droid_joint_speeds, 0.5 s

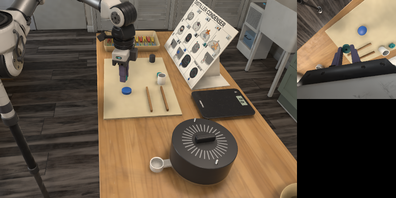R joints -85 109 85 130 72 82 -25, 584 113 143, 0 0 -100, 32 95 0, 24. Torso joints 687. Base. Camera 560 -615 632, 12 77 -63, 99 -12 5

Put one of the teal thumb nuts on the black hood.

[0.83, -0.02, 0.01, -0.41, -0.03, 0.14, -1.13, 1.00, -0.001, 0.000, 0.000, 0.000]
